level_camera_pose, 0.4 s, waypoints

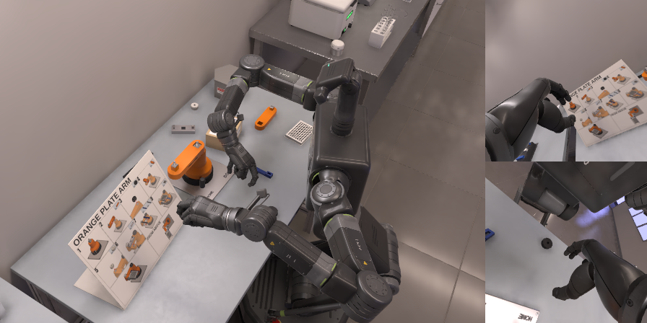R 77 1267 1124, -9 99 -11, 84 1 -54, 75, tips 15 2 124, 24 92 125, 6 92 125, -10 41 66, -22 39 59. L -69 1051 776, -49 85 21, 78 53 -33, 30, tips 15 -24 124, 24 -69 126, 6 -69 125, -10 -40 66, -22 -40 59. Base. Camera 1423, 5 73 69, 100 -7 0
R519817531491599489584501446075t500500500i500500500m500500500r500500500l500500500 L483763444451585521578553467030t500500500i500500500m500500500r500500500l500500500 B500500500

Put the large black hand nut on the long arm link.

R549837521500600499581500442075r500500499 Lt500500501i501500500
